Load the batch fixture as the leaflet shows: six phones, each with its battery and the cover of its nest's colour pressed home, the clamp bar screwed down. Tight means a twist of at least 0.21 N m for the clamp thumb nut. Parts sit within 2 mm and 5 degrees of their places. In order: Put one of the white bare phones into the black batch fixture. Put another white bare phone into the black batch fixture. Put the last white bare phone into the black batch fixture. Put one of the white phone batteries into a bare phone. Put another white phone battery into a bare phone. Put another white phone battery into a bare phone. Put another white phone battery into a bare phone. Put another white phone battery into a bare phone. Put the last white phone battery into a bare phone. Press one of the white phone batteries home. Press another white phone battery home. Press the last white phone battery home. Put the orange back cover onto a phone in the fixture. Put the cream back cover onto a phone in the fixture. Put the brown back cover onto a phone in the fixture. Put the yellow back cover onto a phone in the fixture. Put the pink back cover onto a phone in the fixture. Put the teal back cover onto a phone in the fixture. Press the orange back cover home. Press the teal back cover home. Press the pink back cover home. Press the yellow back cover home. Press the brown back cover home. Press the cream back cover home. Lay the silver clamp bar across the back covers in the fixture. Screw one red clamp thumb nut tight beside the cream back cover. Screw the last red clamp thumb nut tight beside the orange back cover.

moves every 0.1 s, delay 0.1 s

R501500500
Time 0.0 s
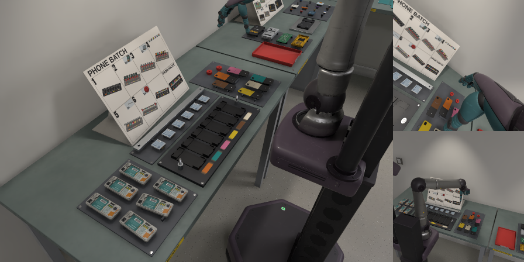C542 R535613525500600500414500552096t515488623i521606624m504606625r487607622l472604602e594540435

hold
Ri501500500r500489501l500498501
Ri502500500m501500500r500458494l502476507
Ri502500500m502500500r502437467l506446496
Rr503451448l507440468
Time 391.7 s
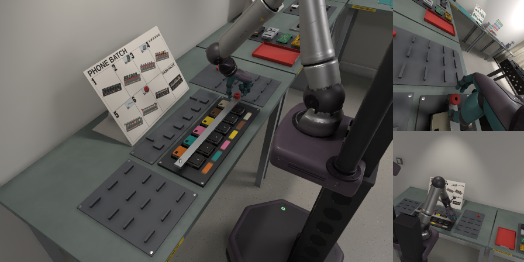C542 R542672500501600499586500551050t515514624i523579626m506580625r490540566l479539560e572551468

R501499500500454500500
R501500499500454500500
R501500499501454501500
R501500499501454501500
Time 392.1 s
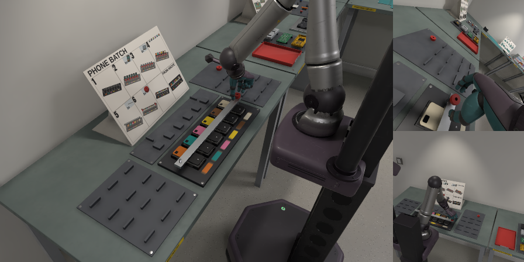C542 R542672500501600499549500587050t515514624i523579626m506580625r490540566l479539560e578547461

R502499500500455501500
R502499500500455500500
R502498500500455500500
R501499499500455500500e522495491
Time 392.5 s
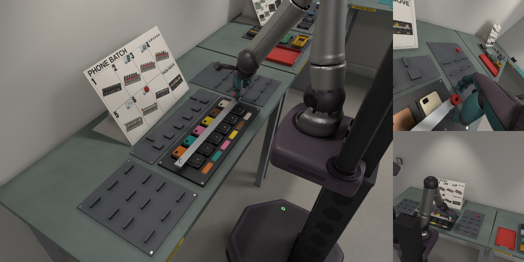C542 R542672500501600500499500600050t515514624i523579626m506580625r490540566l479539560e585544454

R501499499500457500500
R501500499500461500500
R502500499500464500500
R502500499499466500500
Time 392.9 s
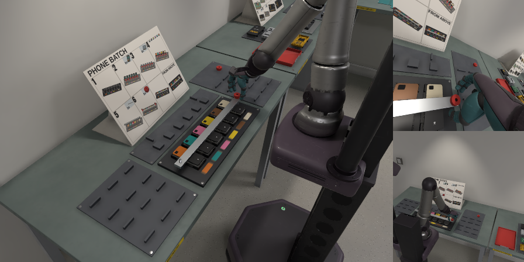C542 R542672500501600501451500587050t515514624i523579626m506580625r490540566l479539560e591543453

R502500500499466501500
R501499500500464501500
R501499501500460501500
R500498502501457501500
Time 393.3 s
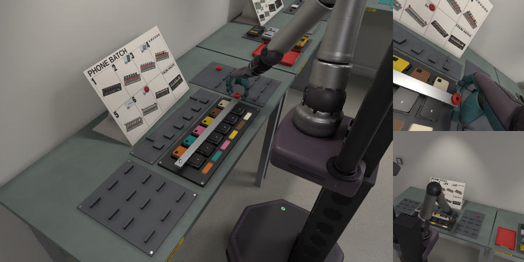C542 R542672500501600500422501562050t515514624i523579626m506580625r490540566l479539560e605545461

R501498502500455501500e568541542
R501499502500455501500
R501499501500454501500
R500500501500454501500
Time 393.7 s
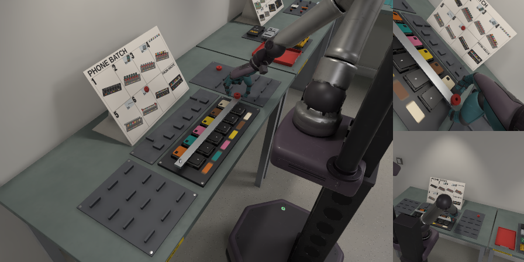C542 R542672500501600500401501517050t515514624i523579626m506580625r490540566l479539560e627557474

R500500501500454501500
R500500501500455500500
R500500500500455500500
R500499499499454500500
